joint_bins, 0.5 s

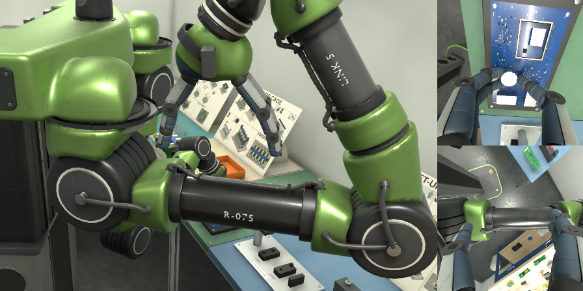R joints 16 85 132 -1 109 -8, 234 -247 1432, 11 8 -99, 98 -19 9, 126, tips 0 -74 146, 12 74 147, -12 74 147. L joints 59 -15 132 21 -83 149, 280 476 886, 0 0 -100, 91 42 0, 20, tips 0 19 145, 12 -18 146, -12 -18 146. Torso joints 619. Base. Camera 193 -786 1661, 7 91 -40, 100 -5 6

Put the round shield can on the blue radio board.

128 128 128 128 128 128 255 128 128 128 128 128 128 128 128 128 129 130 136 126 114 131 68 128 136 129 128 121 128 128 120 128 128 128 128 128
